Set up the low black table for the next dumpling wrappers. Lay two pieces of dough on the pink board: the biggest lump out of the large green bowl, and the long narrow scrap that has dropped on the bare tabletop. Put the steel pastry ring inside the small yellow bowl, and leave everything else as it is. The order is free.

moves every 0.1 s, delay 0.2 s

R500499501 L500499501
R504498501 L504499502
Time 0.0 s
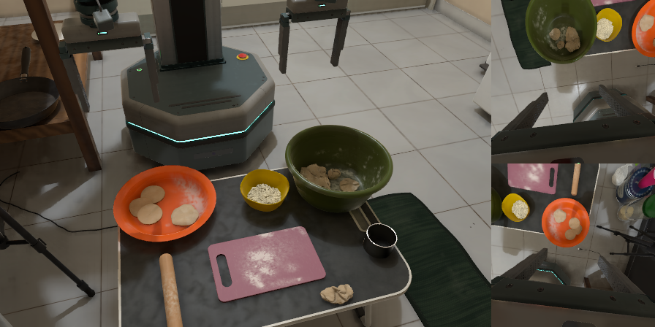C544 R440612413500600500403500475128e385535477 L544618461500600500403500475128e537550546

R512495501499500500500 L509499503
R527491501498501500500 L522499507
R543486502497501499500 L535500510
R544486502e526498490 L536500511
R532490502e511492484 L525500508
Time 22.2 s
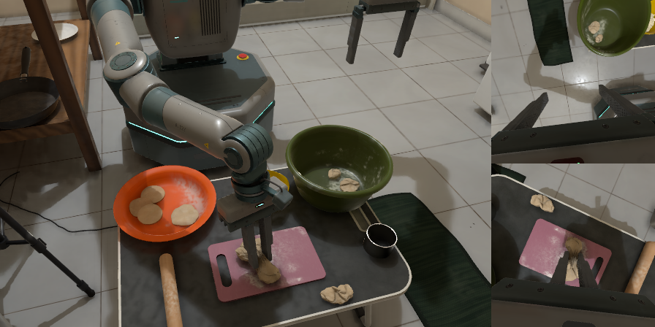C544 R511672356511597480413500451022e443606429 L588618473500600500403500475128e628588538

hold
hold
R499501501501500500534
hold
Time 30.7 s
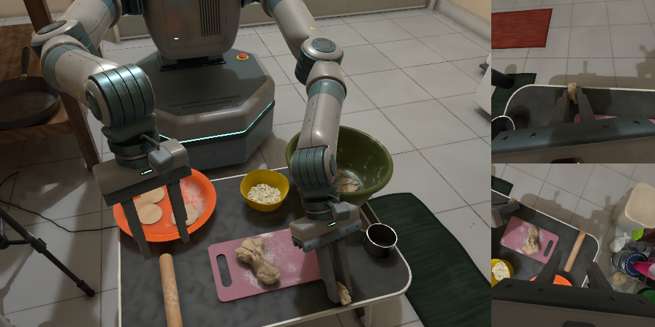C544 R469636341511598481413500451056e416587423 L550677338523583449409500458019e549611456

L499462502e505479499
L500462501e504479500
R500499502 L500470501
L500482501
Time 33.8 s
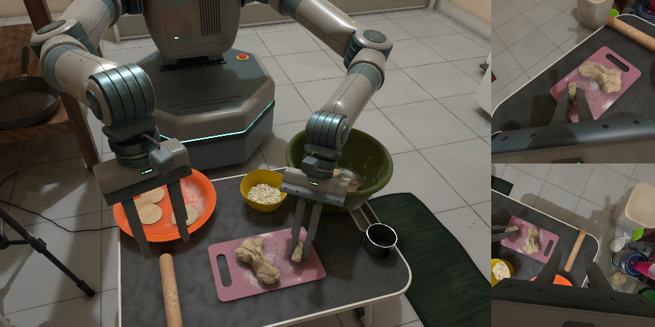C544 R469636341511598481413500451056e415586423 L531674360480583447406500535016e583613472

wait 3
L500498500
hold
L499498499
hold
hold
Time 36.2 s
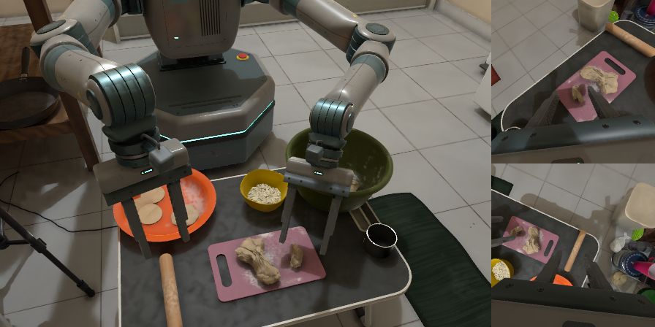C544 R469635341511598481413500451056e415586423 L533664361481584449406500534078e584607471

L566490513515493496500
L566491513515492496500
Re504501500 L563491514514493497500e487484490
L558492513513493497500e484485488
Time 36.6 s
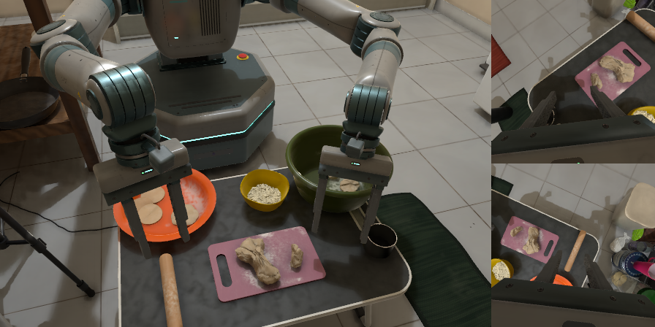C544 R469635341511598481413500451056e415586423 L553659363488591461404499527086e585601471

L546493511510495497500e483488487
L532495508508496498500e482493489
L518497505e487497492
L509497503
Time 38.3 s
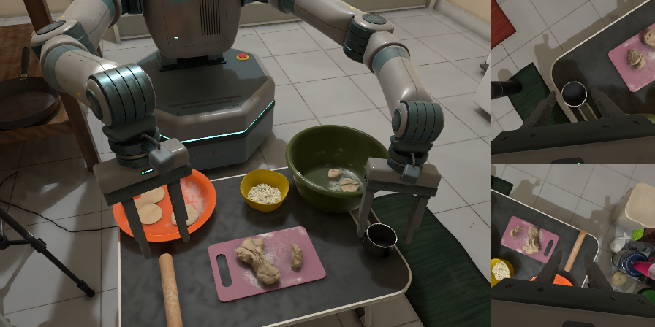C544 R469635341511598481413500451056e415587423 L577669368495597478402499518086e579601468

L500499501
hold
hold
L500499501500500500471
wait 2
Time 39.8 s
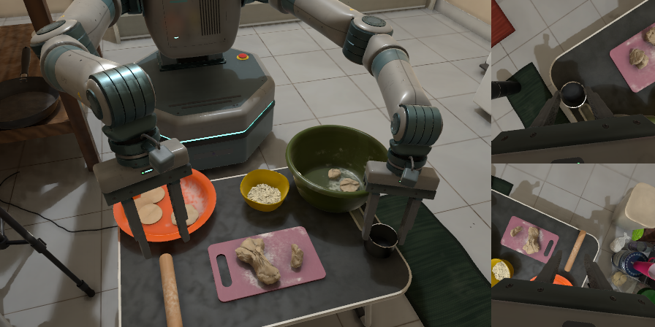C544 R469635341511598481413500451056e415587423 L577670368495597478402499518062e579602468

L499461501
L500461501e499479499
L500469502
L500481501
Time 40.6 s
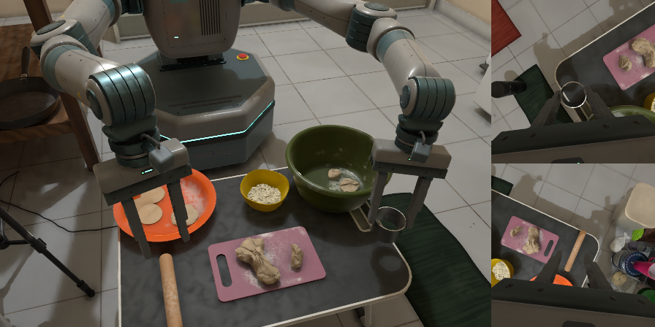C544 R469635341511598481413500451056e415587423 L577656368495597478402499518062e579594468

L494499500500502499500
L486498499500505499500
L470498497500510500500
L455497496500514500500
L443496498500518500500
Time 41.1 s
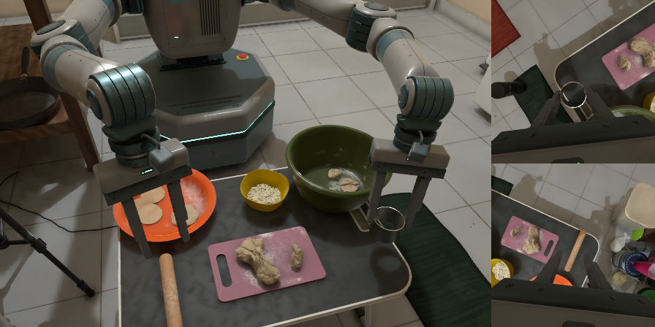C544 R469635341511598481413500451056e415587423 L576656368495598478402500520062e579594468

Re505501500 L437495501500521500500e488501493
L435494507500523501500e492501496
L437494512500524501500e495500498
L440494519500524501500
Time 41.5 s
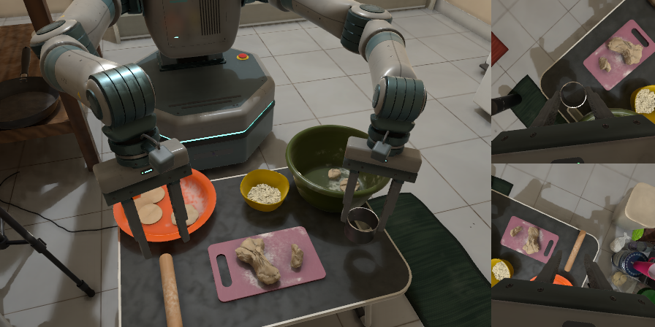C544 R469635341511598481413500451056e415587423 L560655367492598479407500537062e576594466

L443494525500524501500
L446495531500524501500
L449495536500523501500
L452495542501524500500e511502507
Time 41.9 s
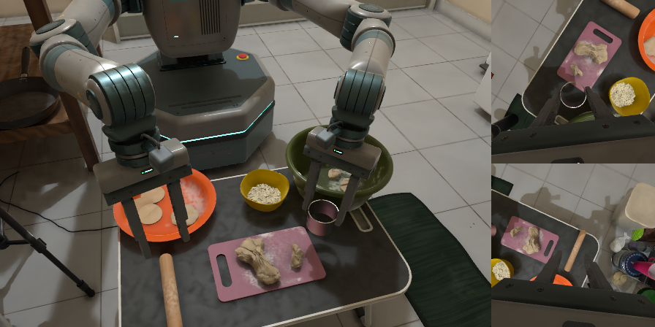C544 R469635341511598481413500451056e415586423 L540654373487597482420500560062e576594466

L456495547501523500500e513502509
L462495551501522500500e515501510
L467495551501520501500e516503511
L476496543501516501500e513502509
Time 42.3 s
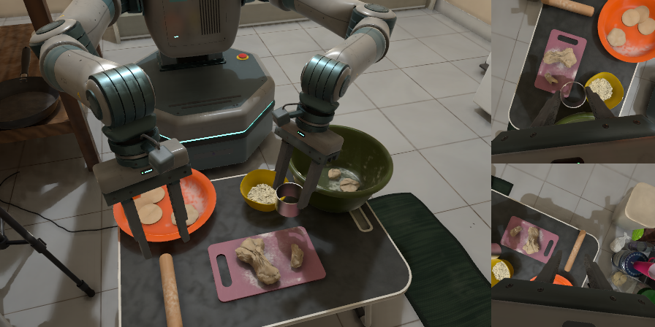C544 R469636341511598481413500451056e415586423 L525652385483597486438501578062e580595468

L484496532501512501500
L492497519
hold
hold
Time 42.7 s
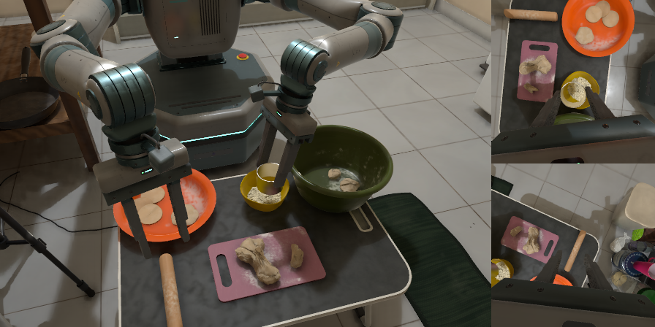C544 R469635341511598481413500451056e416586423 L517651400480597490454500589062e585595471

L499499501
hold
hold
L499504501
L498510501
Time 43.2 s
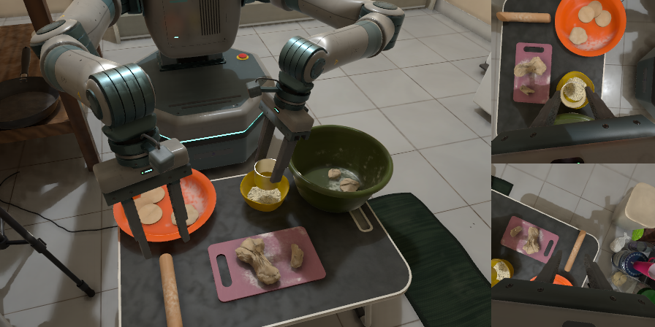C544 R469635341511598481413500451056e415586423 L516651402479597491457499590062e585595472

L497520500
L497528500
L497532500
L498530501
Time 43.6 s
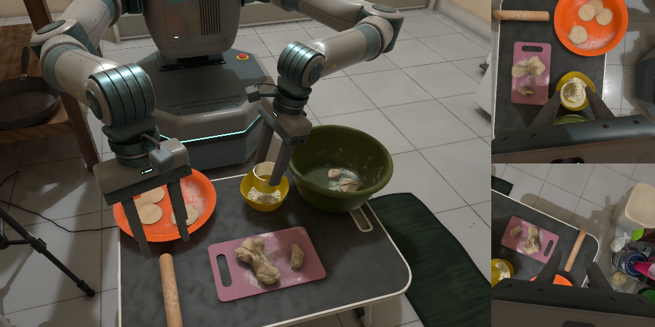C544 R469635341511598481413500451056e415586423 L515655402479597491457499590062e585597472

L499525501
L500519501
L500512500
hold
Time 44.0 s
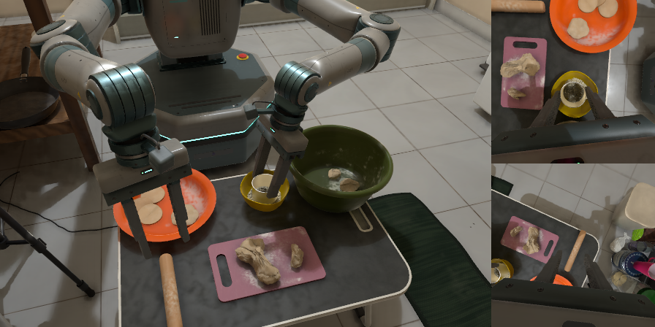C544 R469635341511598481413500451056e415586423 L515665402479597491457499590062e585602472

hold
hold
hold
L500499501500500500514
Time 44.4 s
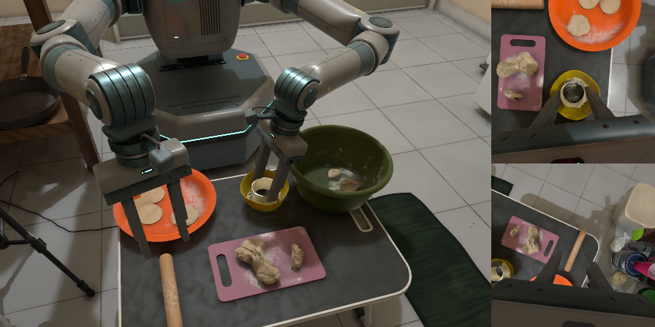C544 R469635341511598481413500451056e415586423 L515667402479597491457499590062e585604472

L500499501500500500508
hold
hold
hold
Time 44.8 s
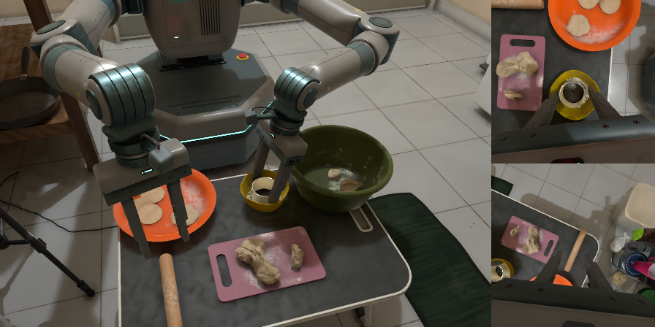C544 R469635341511598481413500451056e415586423 L515667402479597491457499590070e585604472

hold
hold
L500493500
L500485500
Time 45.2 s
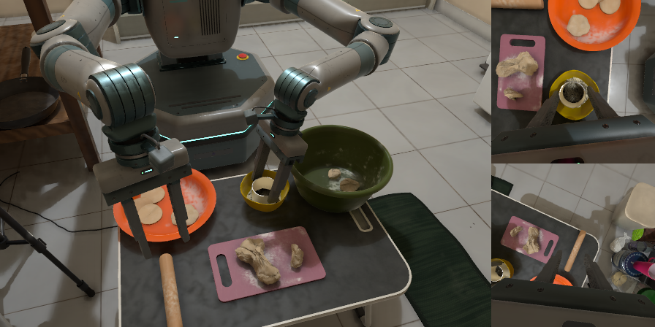C544 R469635341511598481413500451056e415586423 L515667402479597491457499590070e585604472

L500470500e499483498
L500457501500500500520e499475497
L500445504e500470498
L499439509e501466501
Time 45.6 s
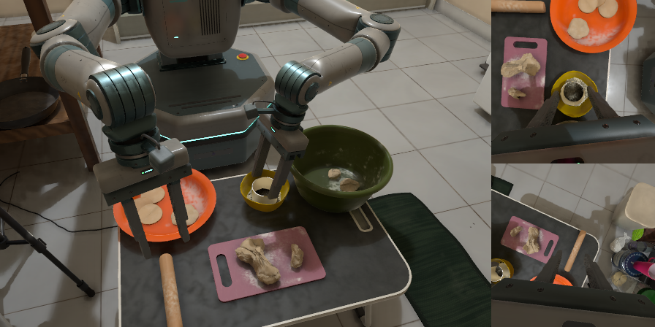C544 R469635341511598481413500451056e415586423 L515662402479597491457499590072e585602472

L499438514e503468503
L499444516e504470505
L500457515e503477504
L500469512e502484503
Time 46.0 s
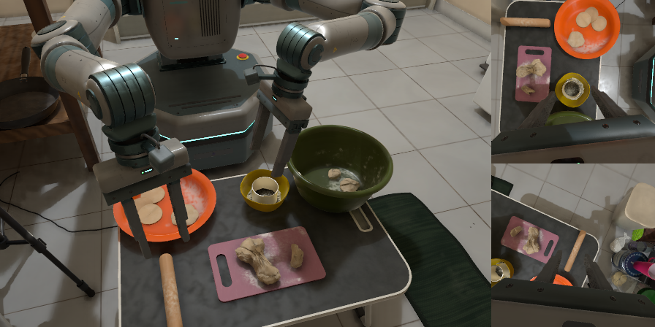C544 R469635341511598481413500451056e416587423 L515643405479597491456499590090e586592472

L501483508e501494501
L500491504
hold
hold
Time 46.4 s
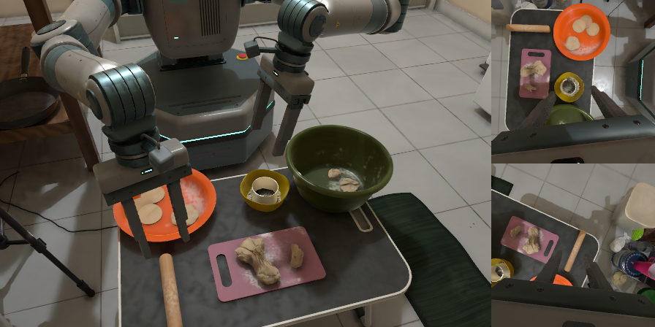C544 R469635341511598481413500451056e416587423 L515634408479597491456499590090e587585474

hold
hold
hold
hold
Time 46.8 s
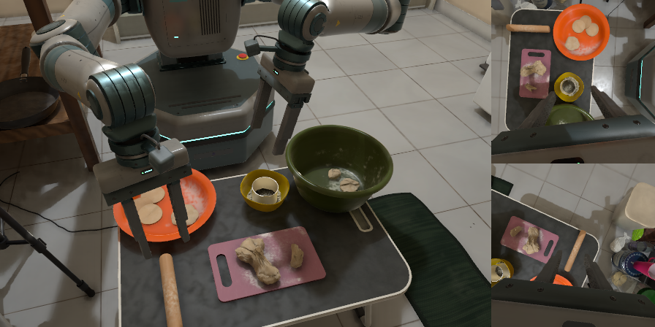C544 R469636341511598481413500451056e415586423 L515634409479597491456499590090e587585474

hold
hold
hold
hold
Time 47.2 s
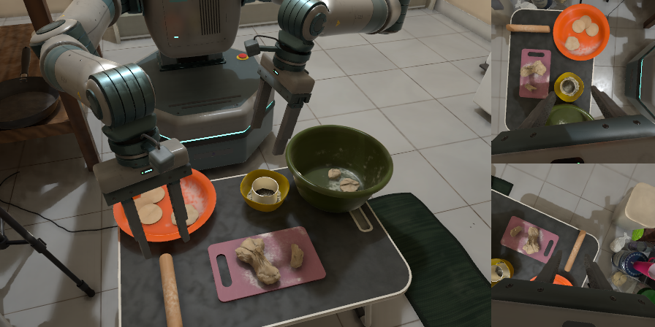C544 R469635341511598481413500451056e415586423 L515634409479597491456499590090e587585474

hold
hold
hold
hold
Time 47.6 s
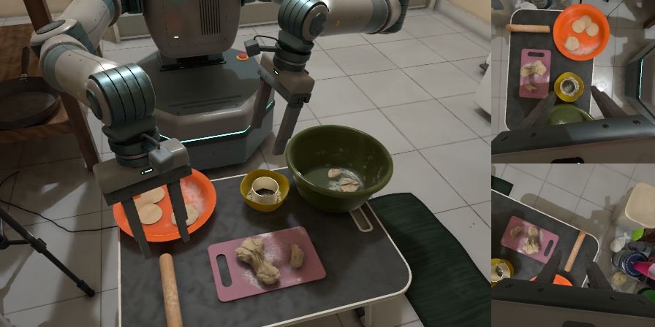C544 R469635341511598481413500451056e415586423 L515634409479597491456499590090e587585474

done
